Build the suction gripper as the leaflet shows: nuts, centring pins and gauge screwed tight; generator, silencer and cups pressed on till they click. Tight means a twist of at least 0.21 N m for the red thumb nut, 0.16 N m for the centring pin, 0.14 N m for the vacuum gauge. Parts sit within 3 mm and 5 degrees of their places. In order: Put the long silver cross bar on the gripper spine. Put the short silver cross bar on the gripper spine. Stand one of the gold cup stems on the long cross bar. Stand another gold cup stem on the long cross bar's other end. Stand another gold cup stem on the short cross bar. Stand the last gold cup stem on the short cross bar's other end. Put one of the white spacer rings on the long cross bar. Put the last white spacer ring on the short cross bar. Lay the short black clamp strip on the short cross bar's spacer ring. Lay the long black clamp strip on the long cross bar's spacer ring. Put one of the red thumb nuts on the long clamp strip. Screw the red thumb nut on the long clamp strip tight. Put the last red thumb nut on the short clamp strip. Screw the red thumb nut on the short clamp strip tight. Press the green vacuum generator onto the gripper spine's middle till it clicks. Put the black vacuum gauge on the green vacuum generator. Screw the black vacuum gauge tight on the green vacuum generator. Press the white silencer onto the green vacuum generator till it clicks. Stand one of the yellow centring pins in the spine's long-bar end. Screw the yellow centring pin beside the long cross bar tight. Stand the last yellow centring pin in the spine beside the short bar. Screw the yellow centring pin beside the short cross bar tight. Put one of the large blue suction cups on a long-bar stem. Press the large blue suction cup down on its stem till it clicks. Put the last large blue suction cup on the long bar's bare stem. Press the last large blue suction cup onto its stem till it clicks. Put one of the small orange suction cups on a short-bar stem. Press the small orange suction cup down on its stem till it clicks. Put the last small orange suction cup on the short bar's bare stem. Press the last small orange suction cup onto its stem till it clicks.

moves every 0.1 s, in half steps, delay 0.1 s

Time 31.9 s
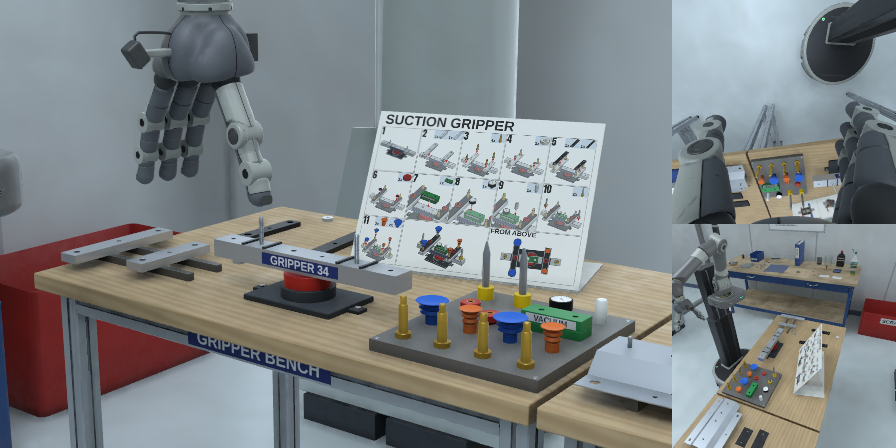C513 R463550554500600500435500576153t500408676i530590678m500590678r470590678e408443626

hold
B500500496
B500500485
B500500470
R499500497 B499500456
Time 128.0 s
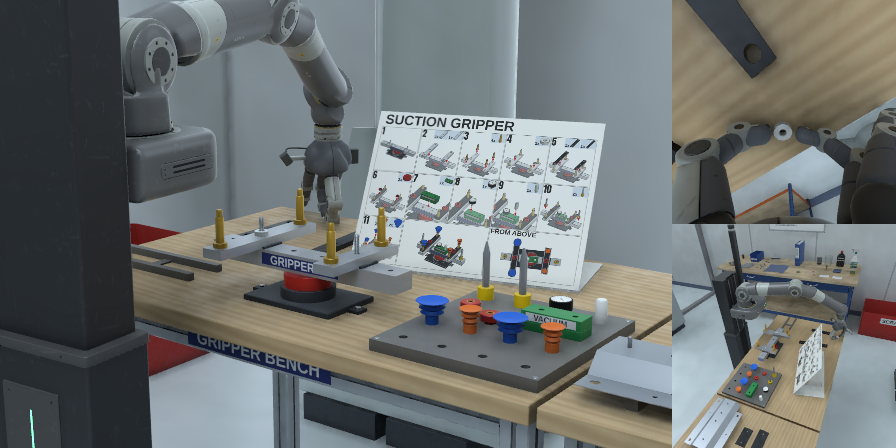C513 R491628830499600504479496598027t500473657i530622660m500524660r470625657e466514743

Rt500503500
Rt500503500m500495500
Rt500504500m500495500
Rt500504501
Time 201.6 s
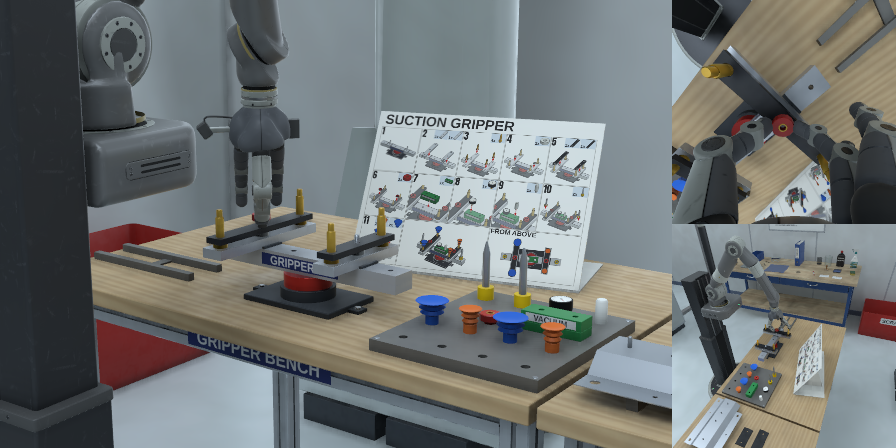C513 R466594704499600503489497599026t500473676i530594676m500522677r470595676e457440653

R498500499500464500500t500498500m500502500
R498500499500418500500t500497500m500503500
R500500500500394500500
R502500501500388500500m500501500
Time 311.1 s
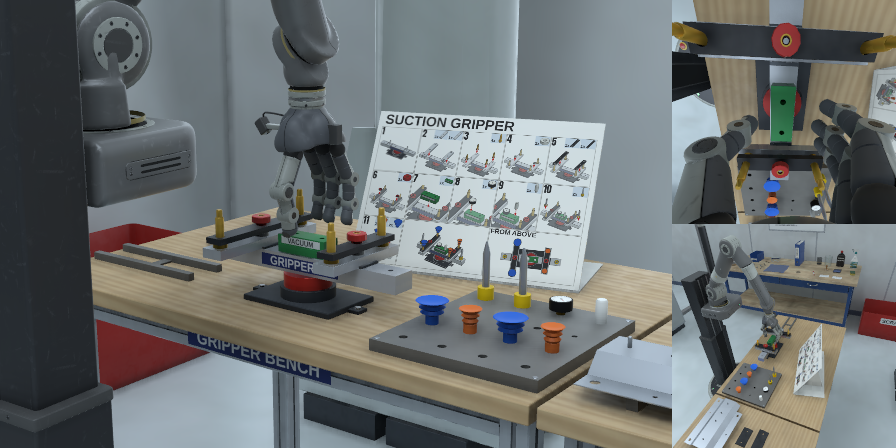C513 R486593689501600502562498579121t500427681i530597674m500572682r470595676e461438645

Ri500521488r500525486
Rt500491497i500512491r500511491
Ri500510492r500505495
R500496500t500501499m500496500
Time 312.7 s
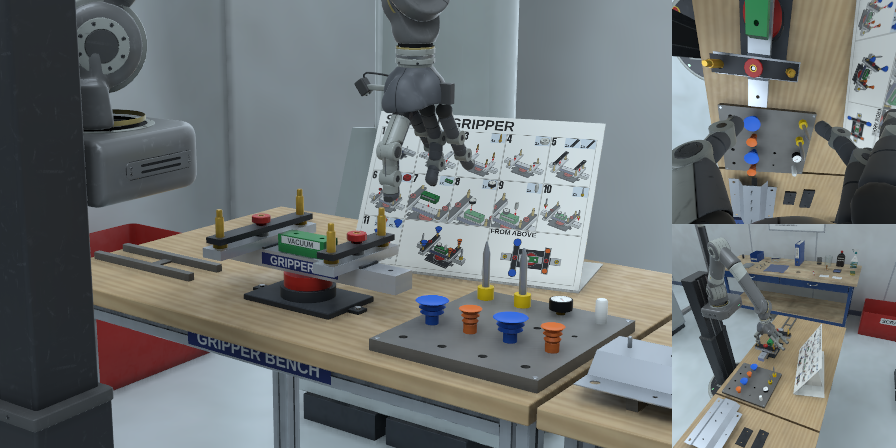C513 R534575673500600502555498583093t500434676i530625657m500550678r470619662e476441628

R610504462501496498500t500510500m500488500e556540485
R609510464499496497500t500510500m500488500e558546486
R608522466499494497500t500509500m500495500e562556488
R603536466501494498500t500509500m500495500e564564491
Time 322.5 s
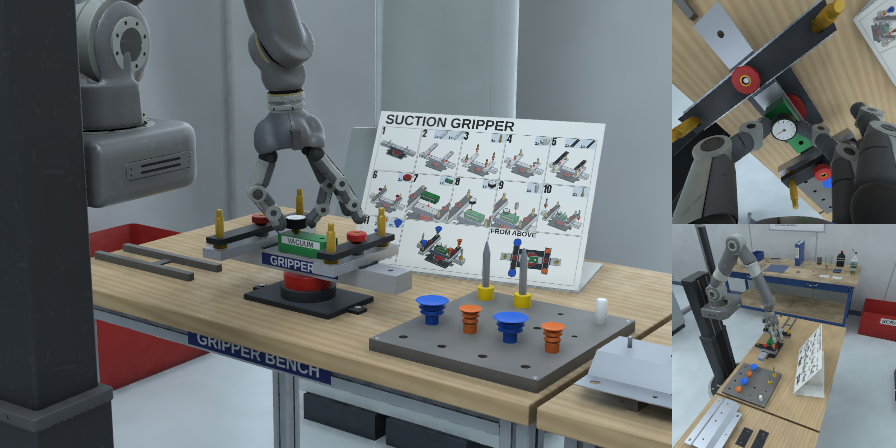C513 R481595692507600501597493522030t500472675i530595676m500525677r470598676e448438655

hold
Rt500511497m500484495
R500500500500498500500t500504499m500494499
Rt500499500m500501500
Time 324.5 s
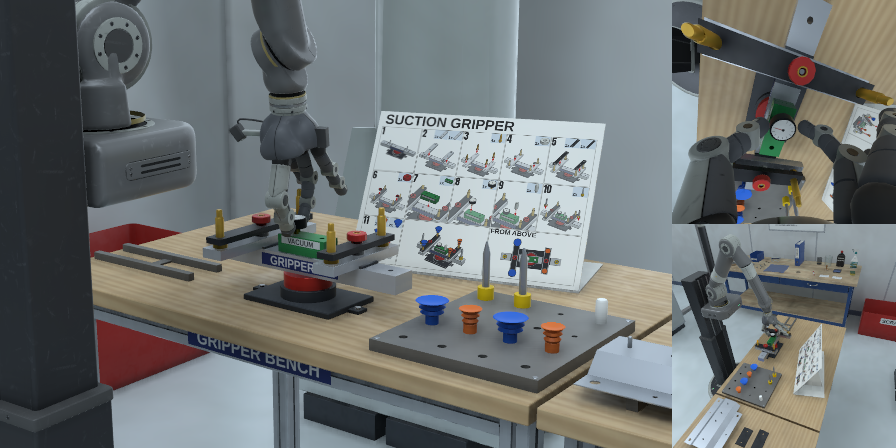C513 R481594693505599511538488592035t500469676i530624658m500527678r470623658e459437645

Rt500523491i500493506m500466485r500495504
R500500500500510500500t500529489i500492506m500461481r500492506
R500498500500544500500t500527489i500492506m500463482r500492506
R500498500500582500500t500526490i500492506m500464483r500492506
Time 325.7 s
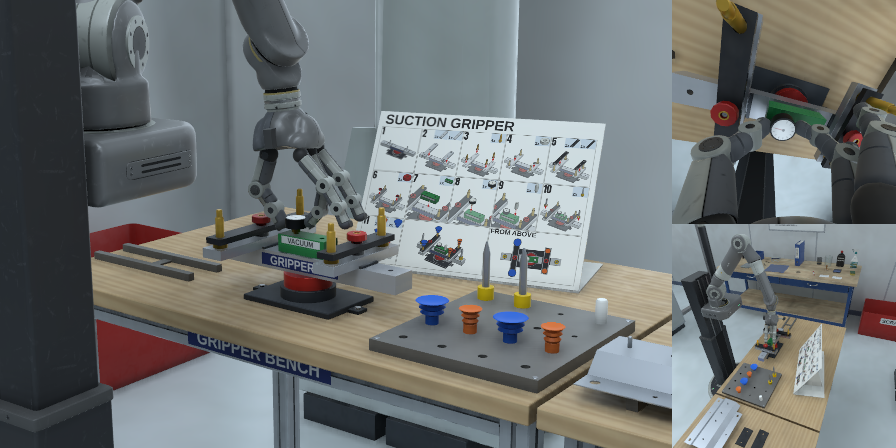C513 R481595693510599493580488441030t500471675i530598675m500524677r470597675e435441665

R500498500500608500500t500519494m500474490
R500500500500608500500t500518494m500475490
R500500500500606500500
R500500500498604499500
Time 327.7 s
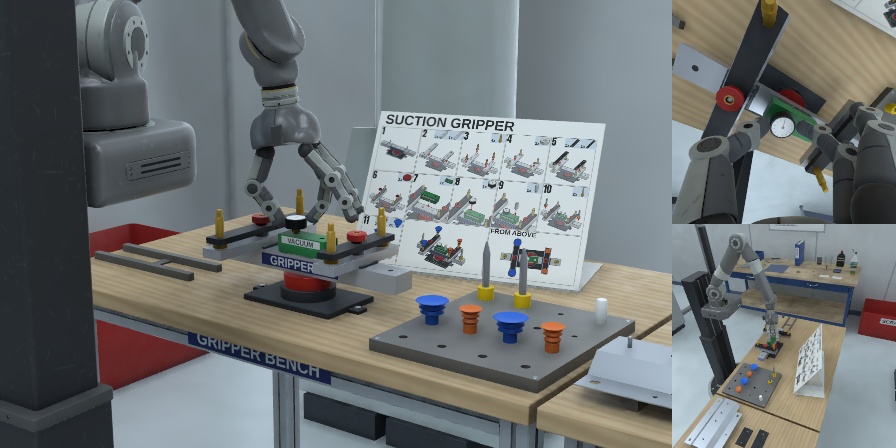C513 R481593693512599501599488506036t500468676i530595677m500527677r470595676e441437657

R501502498500394500500
R500504500499398502500
R501506498499400502500
R503506499502402501500i500507496m500502500r500507497
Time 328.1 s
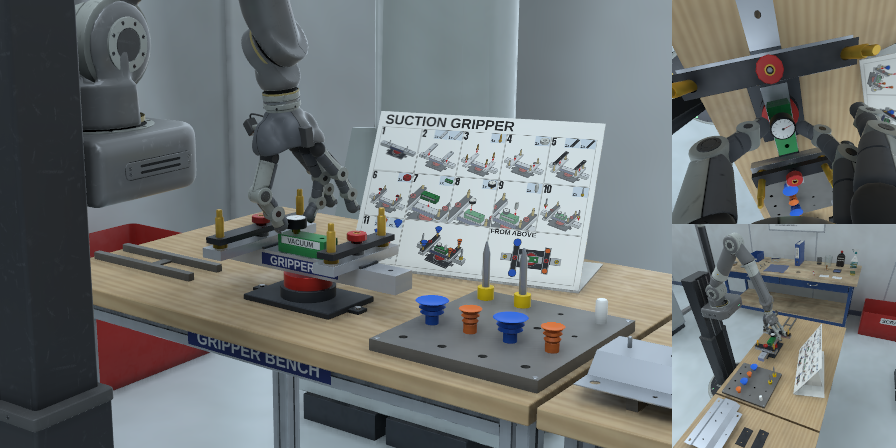C513 R481594693508599509564488576036t500468676i530595677m500527677r470595676e453436649

R503504499502434501500
R501500498499476502500i500506497
R499500502499496502500
hold
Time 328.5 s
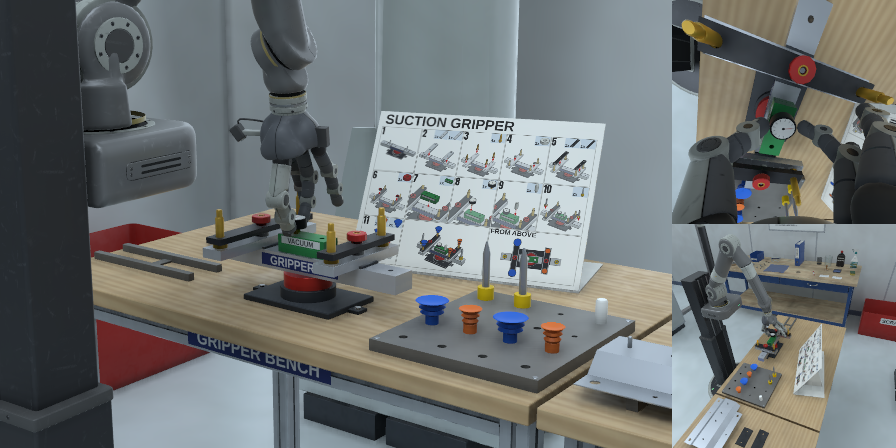C513 R481594693505599511537488592038t500468676i530602673m500529677r470601673e459437645

Rt500499500i500514491m500500501r500516489
R501500498500502500500t500501500i500522484m500499500r500523484
R500500500500502500500t500510498i500517489m500486496r500517489
R500500500500502500500t500521493i500503498m500469488r500502499
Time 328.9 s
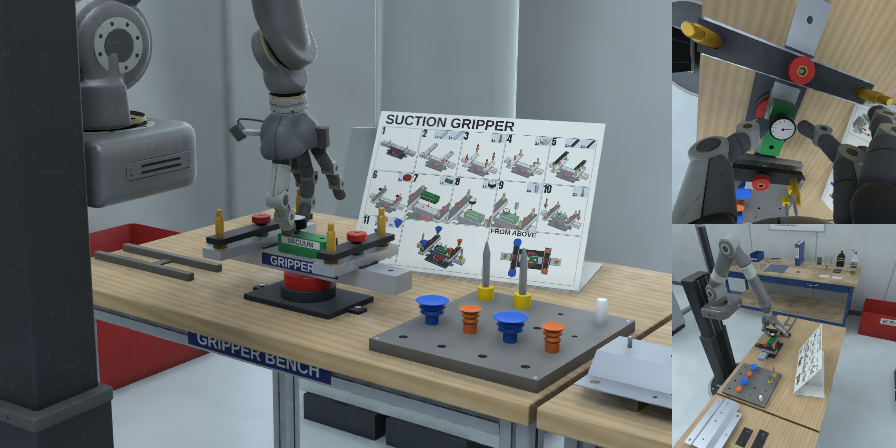C513 R481594693505599511538488592035t500469675i530619661m500526677r470621660e459437645

R500500500500504500500t500531487i500492506m500458478r500492506
R500500500500534500500t500529488i500492506m500461480
R500500500500574500500i500492505m500462482r500492506
R500500500500596500500t500526490i500492505m500464483r500492505
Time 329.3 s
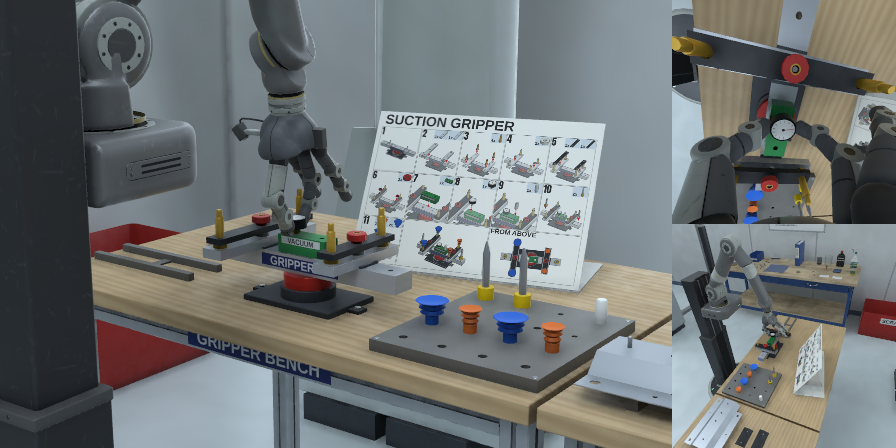C513 R481594693507599509563488577029t500471675i530612667m500524676r470613666e454437649

R500500500500602500500t500525491i500492505m500465485r500492505
R500500500498604499500i500492505m500466485r500492505
R500500500498606499500t500524492i500492505m500467486r500492505
R500500500499606497500i500491504r500492504
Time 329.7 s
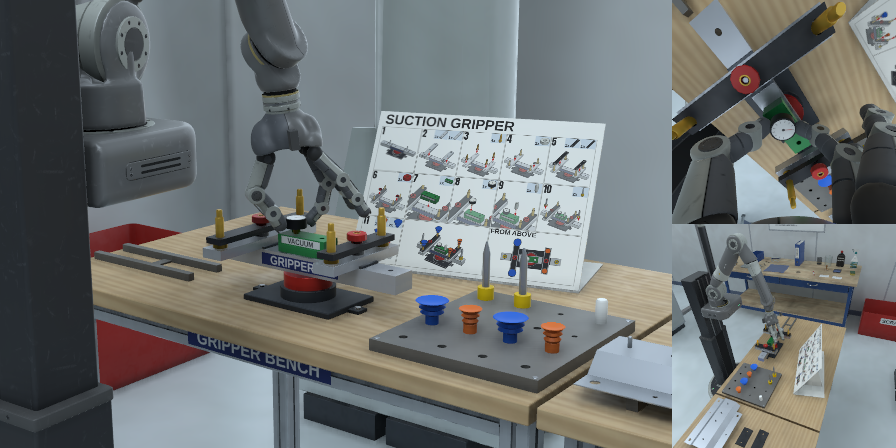C513 R481594693511599501599489506029t500471675i530603673m500524676r470603673e442438658

R500500500499606497500t500523492m500468487r500496502e456516536
R500500500500608500500t500522492i500495502m500470487r500498501
R501500498500608500500t500520493m500471488r500497501
R501500498498608499500t500519493m500473489r500497501
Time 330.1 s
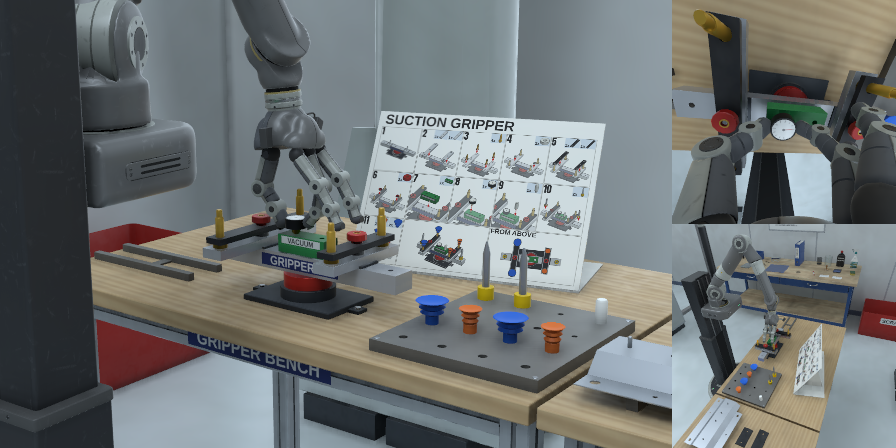C513 R481594692507599491563488423030t500471675i530595676m500524677r470597675e433442666

R500500500498608499500t500519494i500499501m500474490
R500500500501608498500t500518494m500475490r500498501
R501500498501606498500
R500500500500582500500t500517494
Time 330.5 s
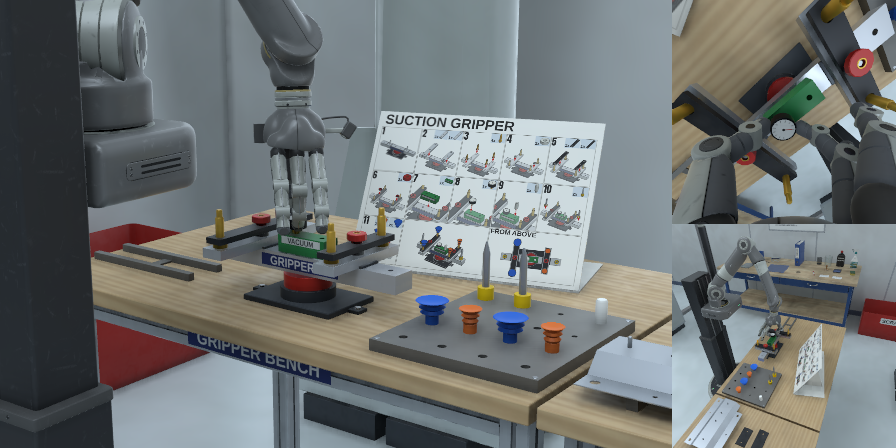C513 R481594692499599488494488401030t500471675i530595676m500524677r470595676e428447673

R500500500500536500500m500476491
R498500499500506500500
Rt500517495
hold
Rt500509497m500488496
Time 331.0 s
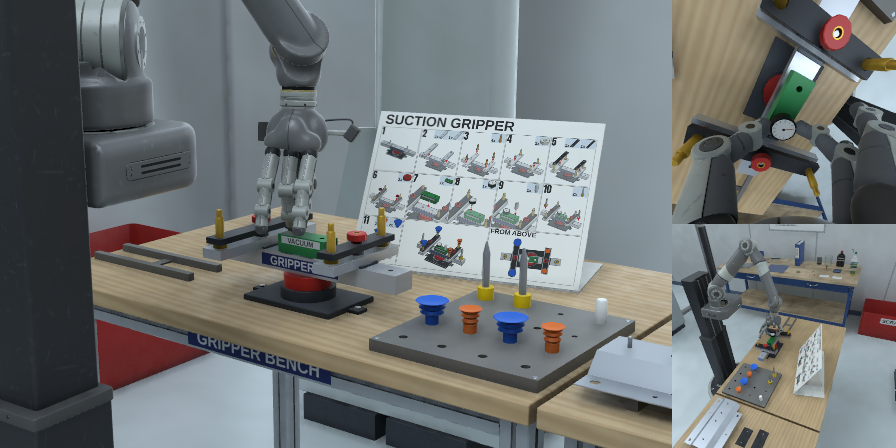C513 R481594692497599488478488403030t500471675i530595676m500524677r470594677e427448674

Rt500500499m500499500
R498500499500474500500t500499500m500501500
R498496499500430500500t500498500m500502500
R500494500500400500500
R501494498500390500500t500499500
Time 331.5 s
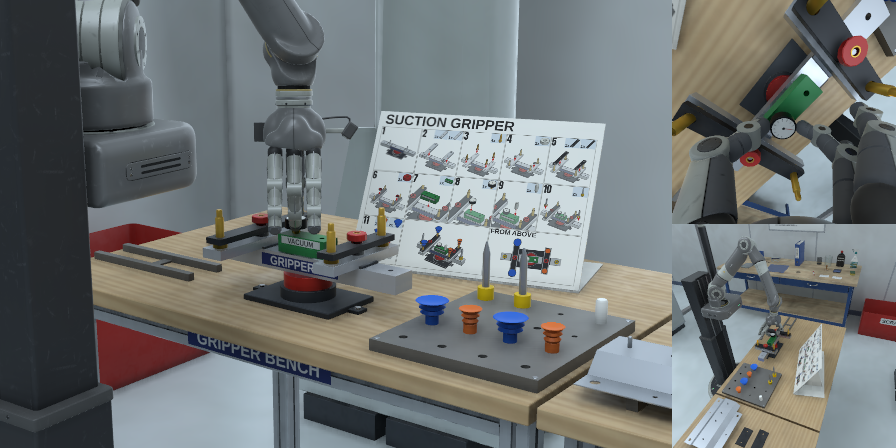C513 R481594692503599488524488404035t500469675i530595676m500527677r470594677e429445670

R501494498500390500500
R500496500500392500500
R498498499500392500500
R500498500500392500500
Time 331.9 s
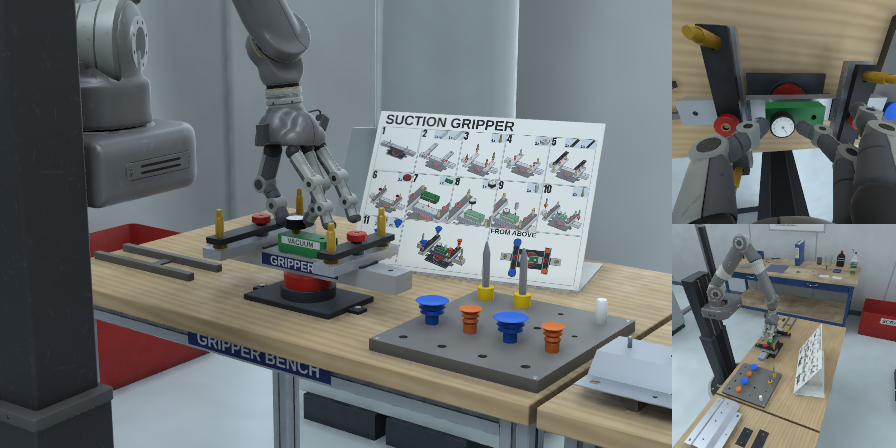C513 R481593692511599494588488455036t500468675i530595676m500527677r470594677e434440663

R501498498500392500500
R501500498500394500500i500510495m500502500r500510495
R500502500500394500500
R500504500499396502500
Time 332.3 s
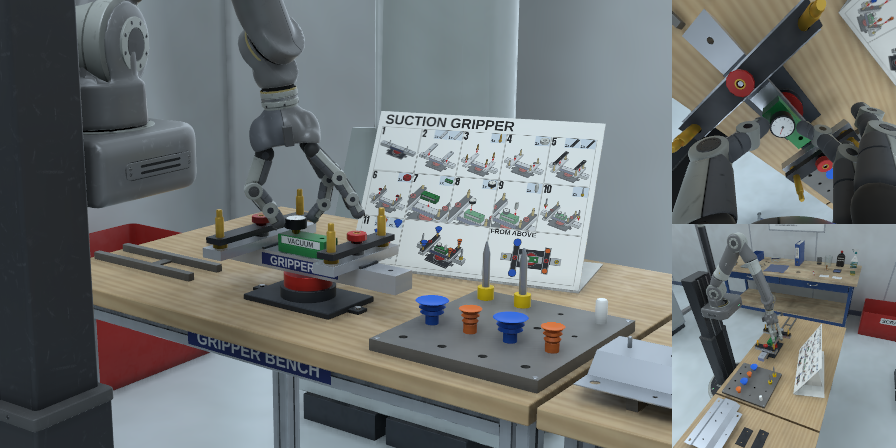C513 R481593693512599504592487536037t500468675i530601673m500528677r470601674e444437655

R501506498501398503500
R501506498501400503500
R503504499502416501500
R502502501500456500500
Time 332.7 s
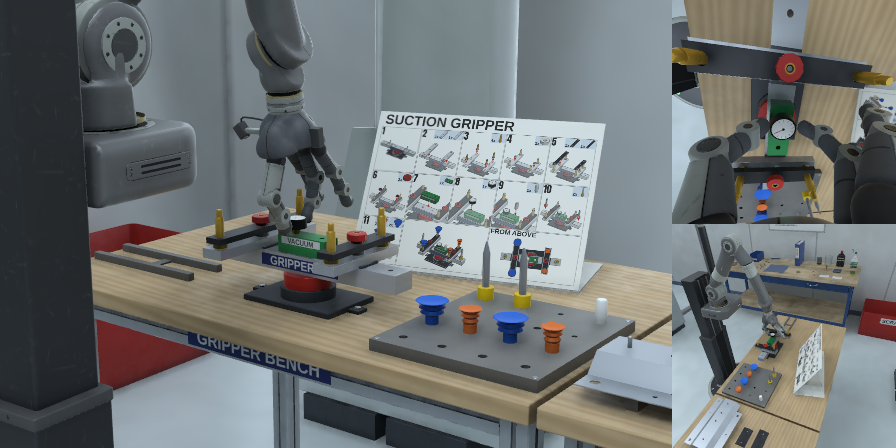C513 R481594693506599511543487589038t500468675i530604672m500529677r470604672e457437646

R500500500499488502500
hold
hold
Rt500499500i500520485m500497501r500521485
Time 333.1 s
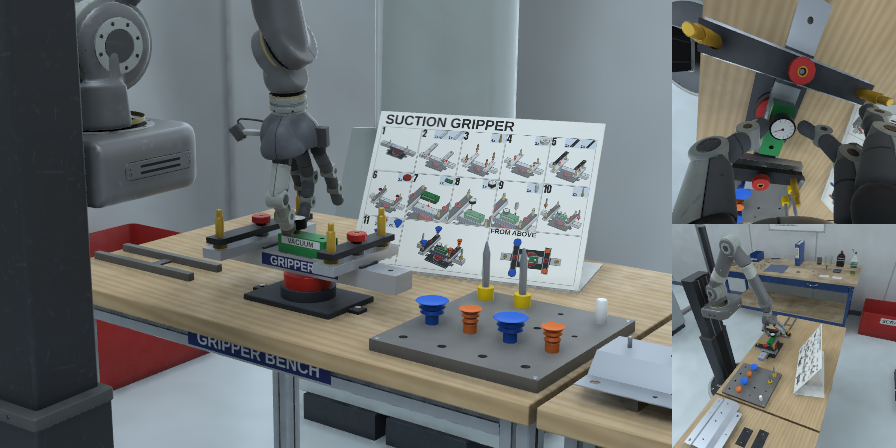C513 R481594693504599511538488592038t500468675i530604672m500529677r470604672e459437645

R500500500500502500500
R500500500500504500500i500517487
R500500500500510500500t500508498i500505497m500491497r500503497
R500500500500544500500t500520494i500496504m500475490r500497502
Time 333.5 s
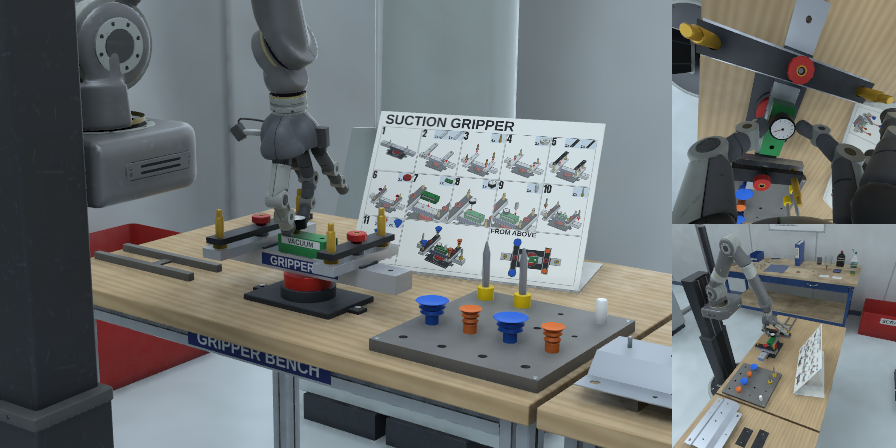C513 R481594693505599511542488590034t500468675i530624657m500525678r470624658e458437646

R498502499500580500500t500500501i500501499m500499500r500501499
R497500501500598500500t500510498i500498502m500483495r500499501
R499500502498602499500t500520493i500495504m500467486r500493506e441504543
R499502502498606499500t500525490i500492506m500461481r500492506
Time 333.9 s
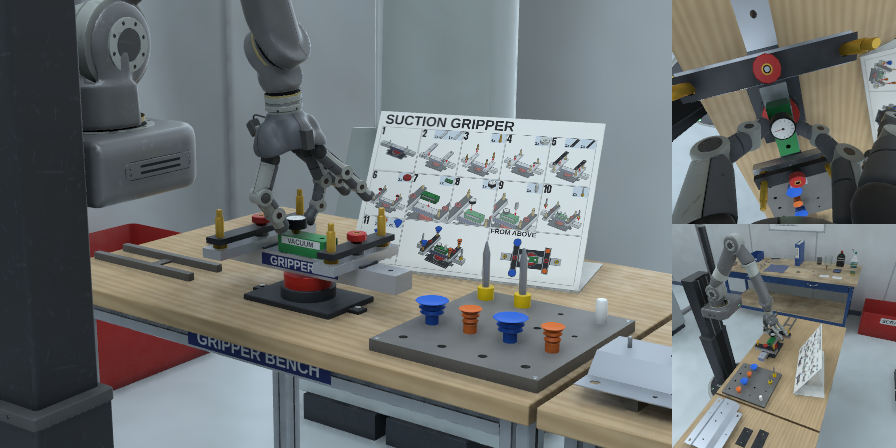C513 R481594692510599505590489542030t500470675i530621660m500523677r470621660e447437654

R499500502499610497500t500522492i500492506m500466485r500492506
R499500502499612497500t500520493i500492506m500469487r500492506
R499500502501612498500t500518494i500492505m500472489r500492505
R499500502501612498500t500516495i500492505m500475490r500492505
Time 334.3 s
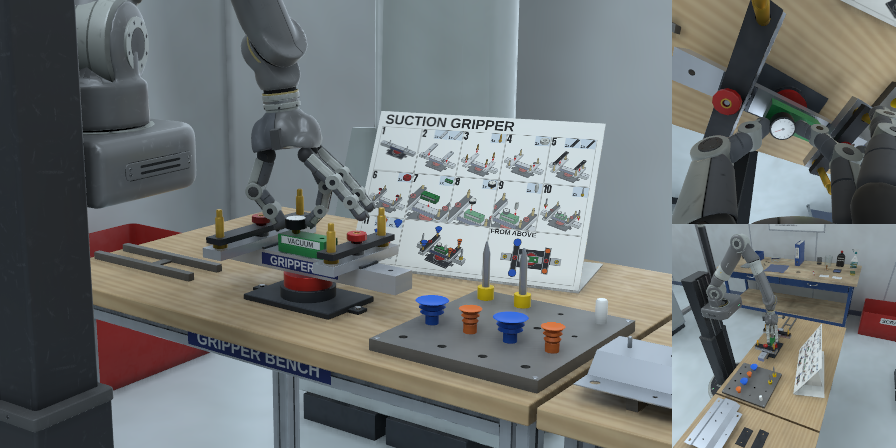C513 R481594692511599495590488459030t500471675i530611668m500523677r470611668e435440663

R501500503498614499500t500515495i500492505m500476491r500492505
R501500503498614499500t500514496i500492505m500478492r500492505e474524534
R502500501500612500500t500513496i500492505r500492504
R502500501500580500500i500494503m500479493r500495502
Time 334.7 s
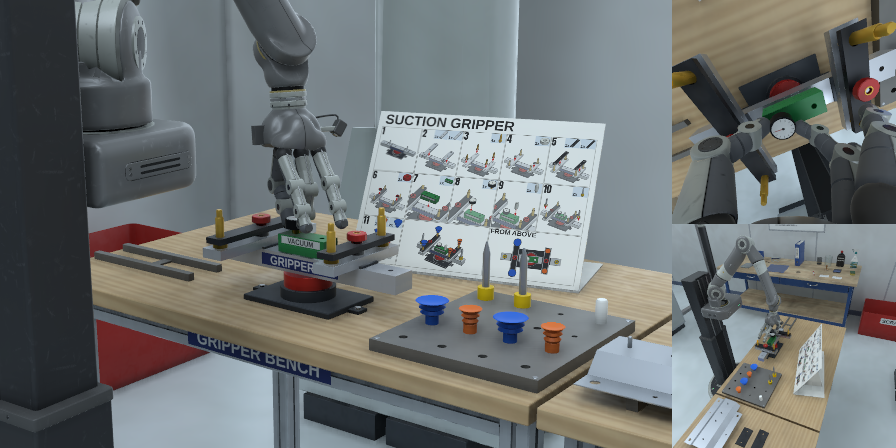C513 R481594692503599488525488404030t500470675i530601674m500524677r470601674e429446671

R502500501500534500500t500512497m500480493r500497501
Rr500496501
Rt500511497i500498501m500481493
Rt500510497i500498501m500482494r500497501
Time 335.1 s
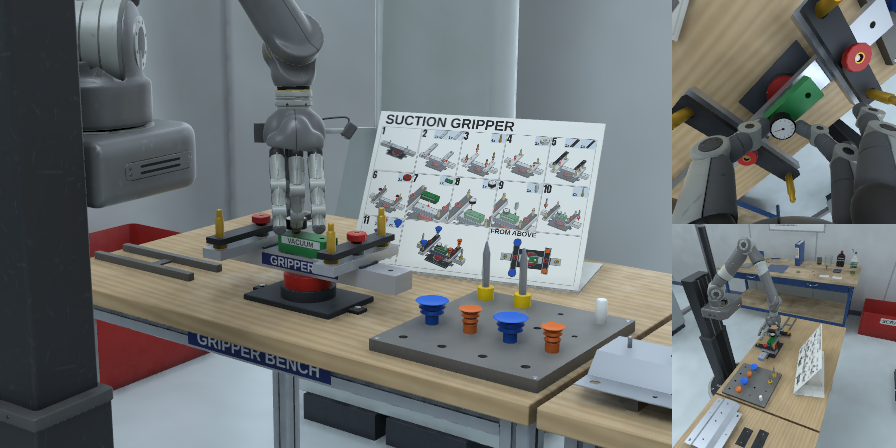C513 R481594692501599488510488401031t500470675i530597676m500524678r470595676e429447672

Rt500505499i500499500m500491498r500501500
R500500500500498500500t500499500i500501499m500500501r500503499
R500498500500468500500t500498500m500501500
R500496500500422500500t500497500m500502500
R500494500500396500500m500502499
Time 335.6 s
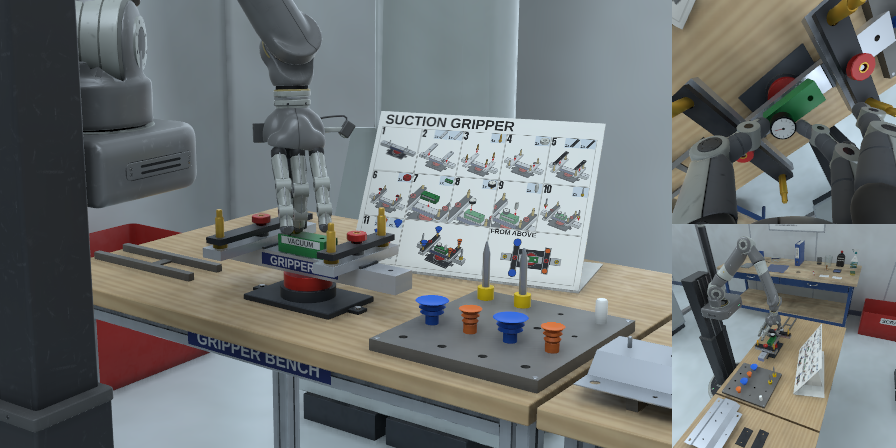C513 R481594692504599489538488408035t500468676i530598675m500526678r470597675e430445669

R500494500500388500500
R499496497500388500500t500500499
R499498497500388500500t500501500i500506497m500503500r500507497
R501498498500388500500i500514492r500515491
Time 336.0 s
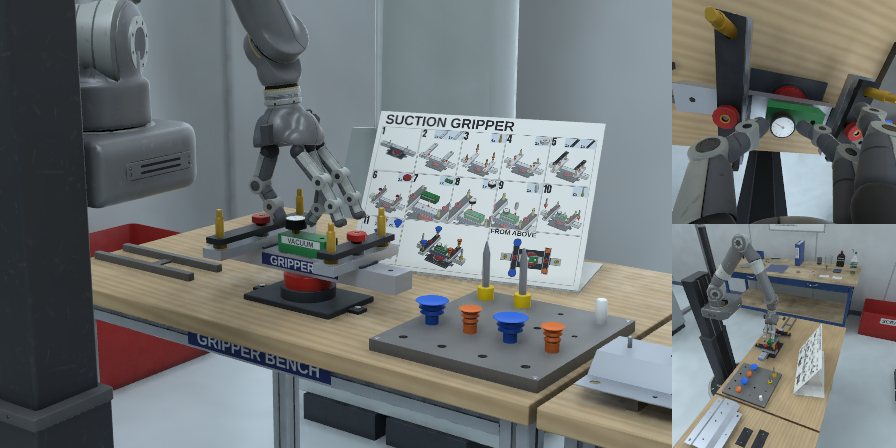C513 R481593692512599496595488471037t500467675i530599674m500528678r470599674e436439661

R500498500500388500500i500516490r500516490
R500500500502392501500i500516489r500516489
R501504498501396503500i500512492r500511492
R501506498499400502500i500509494r500509494
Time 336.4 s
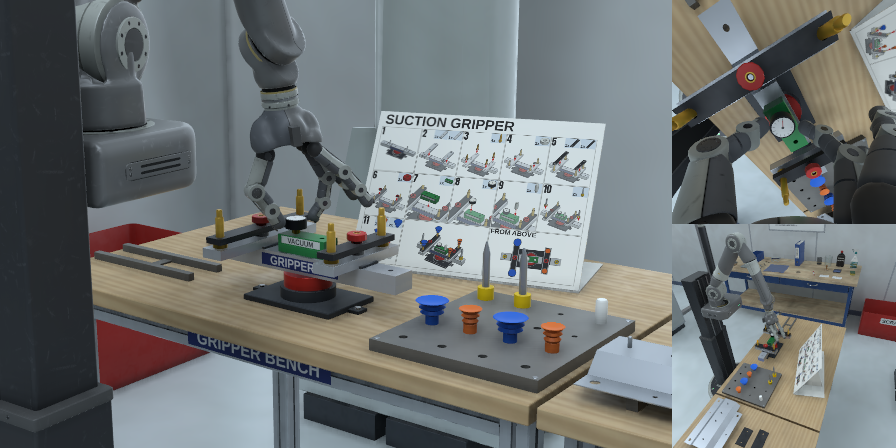C513 R481593693511599506584488553039t500468676i530618663m500530678r470617663e447436652

R501506498500402500500i500505496r500506496
R500504500502412501500i500502498
R501502498501450503500t500499500i500502498
R503502499i500503498r500501499
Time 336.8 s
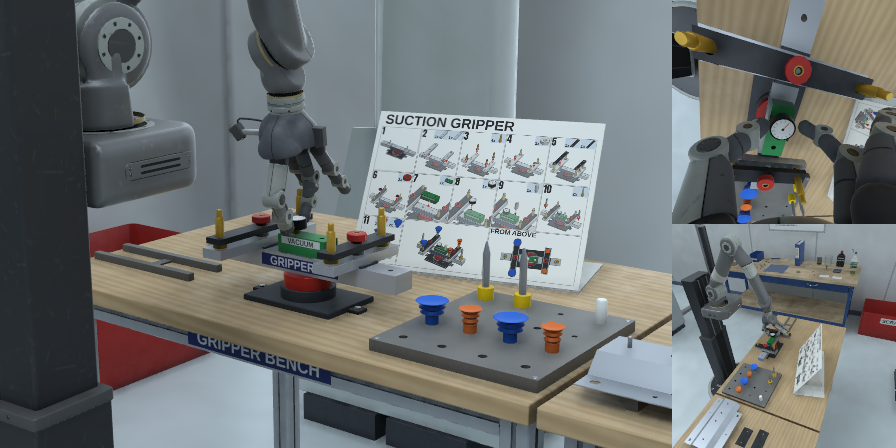C513 R481594693505599511538488592039t500468676i530620661m500530678r470622659e458437645

R499502502500500500500
Ri500503497
Ri500501499
hold
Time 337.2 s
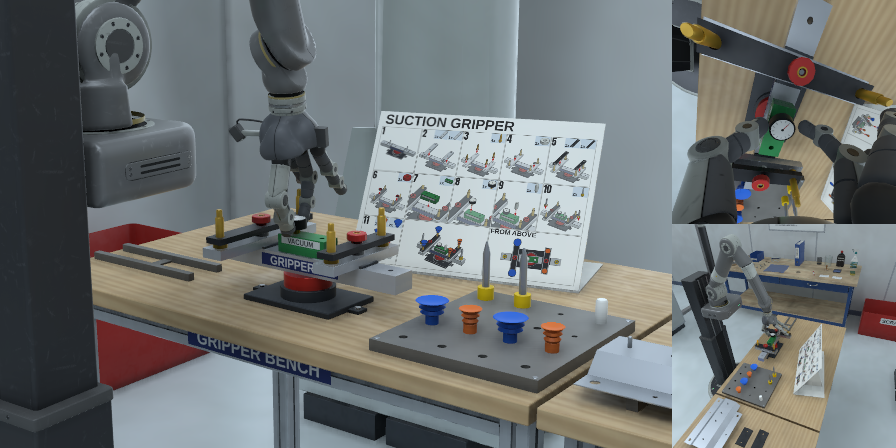C513 R481594693505599511538488592040t500467676i530623658m500530678r470622659e458437646

Ri500502499
Rt500504500m500496500
R500500500500502500500
Rt500504500
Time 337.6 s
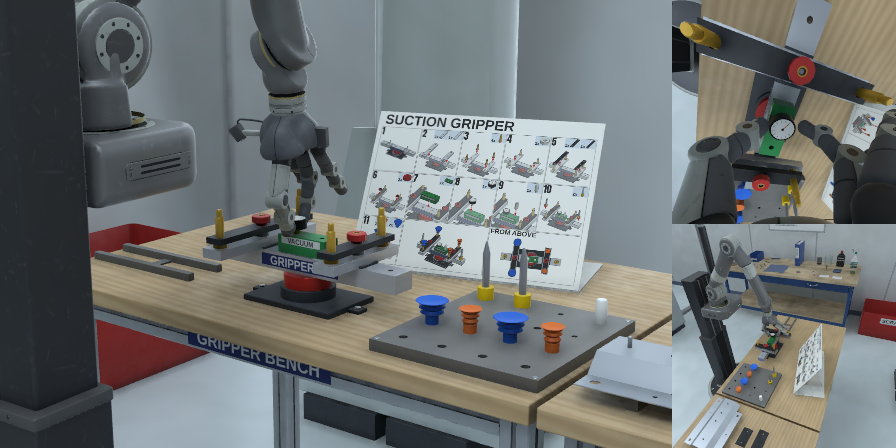C513 R481594693505599511539488591036t500468676i530624658m500528678r470622659e458437646

R500500500500502500500t500503499m500495498
R500500500500528500500t500512496i500497502m500482493r500499501
R500500500500568500500t500520493i500494505m500471488r500495504
R499500502500594500500t500522491i500491507m500469486r500492507
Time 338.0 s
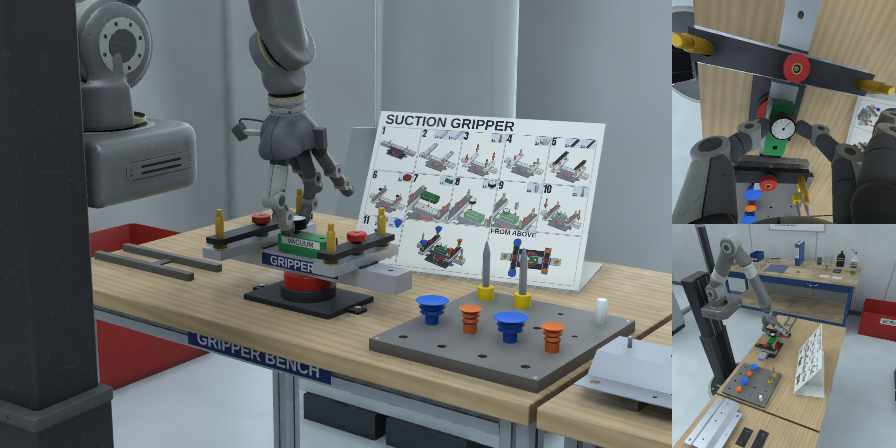C513 R481595692507599510561488578030t500471675i530618662m500524676r470621661e454437649

R499498502500602500500t500522492i500493505m500469486r500491507
R499498502500604500500t500523492i500495504m500469487r500492506
R499498502500606500500t500522492i500498501r500492505
R499498502499610497500t500522493m500470488r500494504e447512541
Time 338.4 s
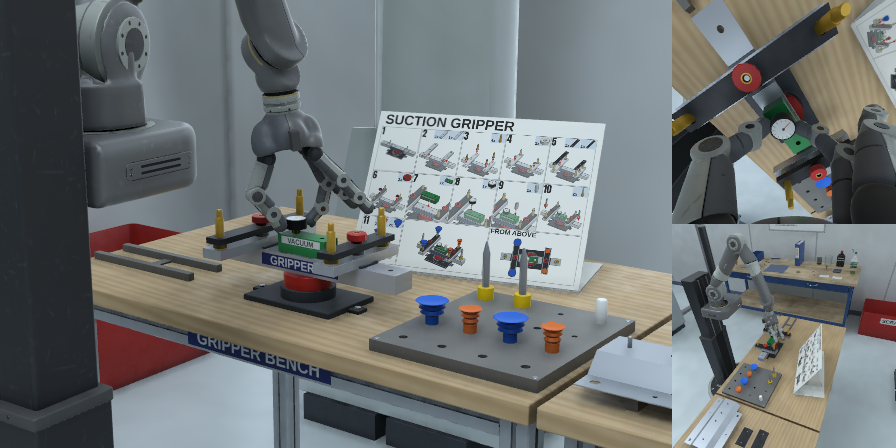C513 R481595692511599501599489510029t500471675i530607671m500524676r470610668e441438658

R499498502499614497500t500521493i500501499m500471488r500495503
R501498503500612500500t500520493r500494504
R502498501500612500500t500519494m500473489r500495503
R502498501498612499500t500518494i500504497m500474490
